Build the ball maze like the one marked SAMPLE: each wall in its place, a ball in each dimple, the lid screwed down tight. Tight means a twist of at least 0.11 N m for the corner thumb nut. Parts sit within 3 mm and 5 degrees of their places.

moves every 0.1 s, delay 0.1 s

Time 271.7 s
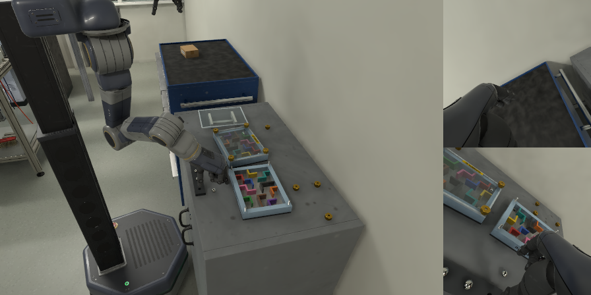C536 R493651405500600500599500515056t515499626i515597626m506543574r490541565l478540559e417633443 L441567580500600500410500456096t515512623i521394624m504394625r487393622l472396602e357559593

Ri501508497
Ri500506498
hold
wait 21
Rt500505501i500495501
Rt500514501i500485502
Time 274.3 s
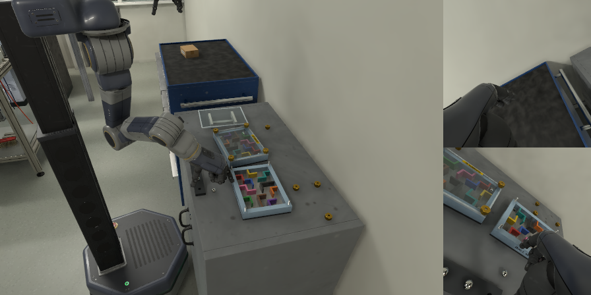C536 R493651405500600500599500515071t515488623i515605624m506544574r490540566l478539560e417633443 L441567580500600500410500456096t515512623i521394624m504394625r487393622l472396602e357559593

Rt500515500i500484498
Rt500512495i500487493
Rt500510490i500487483
Rt501511484i501489486
Rt501510487i501490491
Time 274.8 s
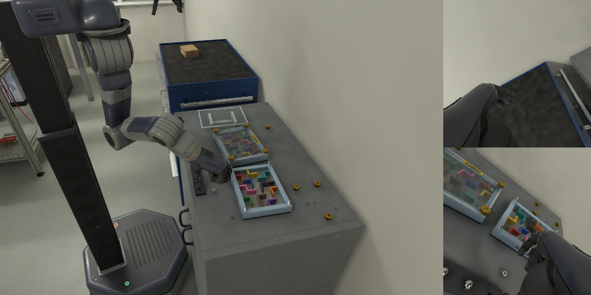C536 R493651405500600500599500515040t515508620i515583617m506544574r490540566l478539560e417633443 L441567580500600500410500456096t515512623i521394624m504394625r487393622l472396602e357559593

Rt501512492i501490498
Rt501510497i501494499
Rt501510499i501494500
Rt500501500i500499499l501500500
Rt499498500i500497499m500500498r500500498l501500498
